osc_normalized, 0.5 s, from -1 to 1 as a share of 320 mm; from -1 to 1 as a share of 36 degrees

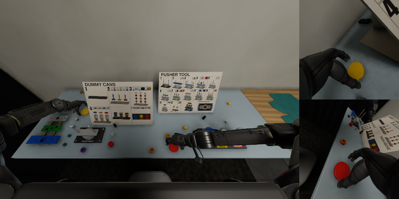R 294 -144 37, 0 0 -100, 34 94 0, 72, tips 13 -3 105, 20 82 105, 5 81 105, -8 34 55, -18 33 50. L 545 493 35, 0 0 -100, -99 17 0, 73, tips 12 3 105, 20 -82 105, 6 -82 106, -8 -34 56, -18 -33 50. Base. Head 0 50. Camera 130 1 653, 64 0 -77, 0 -100 0

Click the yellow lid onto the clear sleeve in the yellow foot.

[0.000, -0.002, -0.056, 0.000, 0.000, 0.000, -0.44, -0.001, 0.022, 0.000, 0.000, -0.024, 0.000, 0.000, -0.024, 0.000, 0.000, 0.000, 0.000, 0.000, 0.000, 0.000, 0.001, -0.004, -0.051, 0.000, 0.000, 0.000, -0.54, -0.001, -0.015, 0.000, -0.002, 0.023, 0.000, 0.000, 0.019, 0.000, 0.000, 0.000, 0.000, 0.000, 0.000, 0.000, 0.000, 0.000, 0.000, 0.000, 0.000]
